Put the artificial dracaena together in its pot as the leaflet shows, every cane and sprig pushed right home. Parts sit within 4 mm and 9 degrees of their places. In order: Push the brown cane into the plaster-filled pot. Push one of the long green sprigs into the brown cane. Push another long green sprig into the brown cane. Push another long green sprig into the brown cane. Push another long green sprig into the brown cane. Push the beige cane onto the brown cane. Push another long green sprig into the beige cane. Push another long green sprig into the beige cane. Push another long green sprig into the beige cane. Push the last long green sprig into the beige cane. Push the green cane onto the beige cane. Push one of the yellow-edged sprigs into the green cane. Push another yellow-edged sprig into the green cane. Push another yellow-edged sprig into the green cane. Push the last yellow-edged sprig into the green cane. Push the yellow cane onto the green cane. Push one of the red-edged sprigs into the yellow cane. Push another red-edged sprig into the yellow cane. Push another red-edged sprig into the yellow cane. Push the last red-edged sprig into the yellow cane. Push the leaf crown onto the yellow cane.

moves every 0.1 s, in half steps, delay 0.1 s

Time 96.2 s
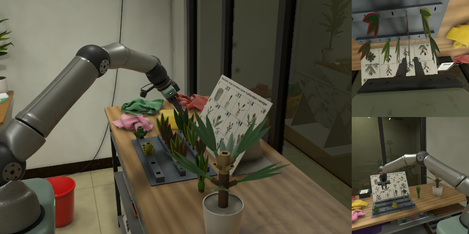C522 R504634609548587514472500596019e438560522

R504506500
R510512503
R515526505
R520538505
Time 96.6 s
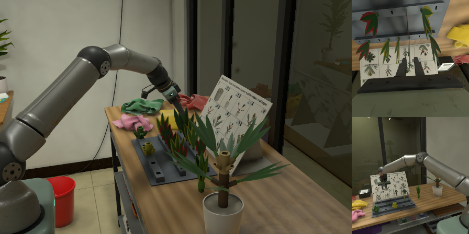C522 R505636609548587514472500596019e438561522

R523542507
R523540507
R515530505
R510516503
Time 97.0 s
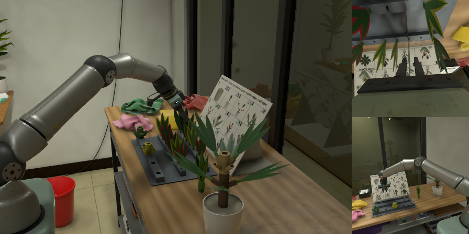C522 R510645611548587514472500596019e441569525

R504506502
hold
R500500500500500500481
hold
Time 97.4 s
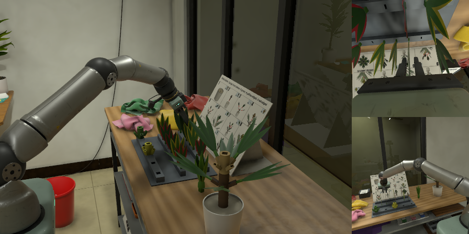C522 R511646611548587514472500596019e442571526

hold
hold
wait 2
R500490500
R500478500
